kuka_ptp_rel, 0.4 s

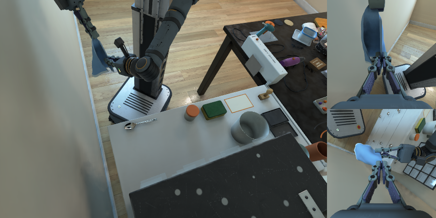R joints -40 -5 135 31 -90 8, 248 -79 997, 10 57 -82, 14 81 57, 3. L joints -18 -7 88 52 -91 66, 255 -24 898, -20 -86 -47, -97 23 0, 4. Torso joints 912. Camera 655 334 1450, -48 -10 -87, -42 90 13

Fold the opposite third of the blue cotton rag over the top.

R: PTP_REL {A1 -0.29, A2 1.02, A3 -0.91, A4 2.52, A5 1.89, A6 3.83}
R: GRIP(4.7)
L: PTP_REL {A1 -0.52, A2 0.59, A3 1.75, A4 -0.83, A5 0.08, A6 0.71}
L: GRIP(6.3)
